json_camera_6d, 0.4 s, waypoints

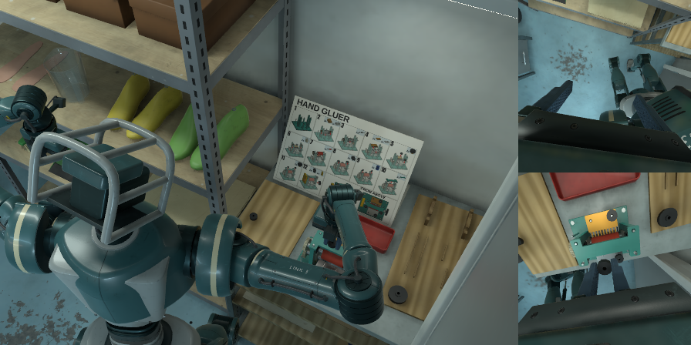R 198 188 1408, 2 62 79, 88 36 -31, 23. L -490 -20 1290, 2 62 78, 88 36 -31, 110. Base. Camera 1421, -2 -62 -79
{"right": {"position": [0.198, 0.188, 1.408], "rotation": [0.477, -0.698, 0.535, 0.879, 0.365, -0.307], "gripper": 0.023}, "left": {"position": [-0.490, -0.020, 1.290], "rotation": [0.470, -0.698, 0.540, 0.882, 0.357, -0.307], "gripper": 0.110}, "base": [0.000, 0.000, 0.000]}

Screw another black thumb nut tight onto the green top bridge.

{"right": {"position": [0.253, 0.221, 1.399], "rotation": [0.477, -0.697, 0.535, 0.878, 0.363, -0.311], "gripper": 0.000}, "left": {"position": [-0.490, -0.020, 1.290], "rotation": [0.470, -0.698, 0.540, 0.882, 0.357, -0.307], "gripper": 0.110}, "base": [0.000, 0.000, 0.000]}
